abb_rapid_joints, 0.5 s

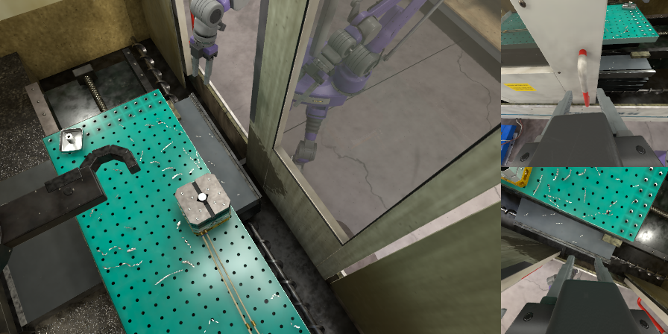R joints 32 -14 75 6 71 -5, 323 -369 182, 19 -9 -98, -45 -89 0, 40. L joints -38 -40 93 -3 33 -3, 275 -62 114, 59 -49 -64, -64 -77 0, 48. Torso joints 280. Camera 1040 -86 1096, -43 -5 -90, -23 97 6
T_ROB_R: MoveAbsJ [31.7,-13.6,75.0,5.6,71.2,-5.2], vmax, fine, tool0;
T_ROB_R: g_MoveTo 39.7;
T_ROB_L: MoveAbsJ [-38.1,-39.8,92.7,-3.0,33.5,-2.9], vmax, fine, tool0;
T_ROB_L: g_MoveTo 47.7;
Set_torso [280.0];

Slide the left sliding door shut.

Stop;
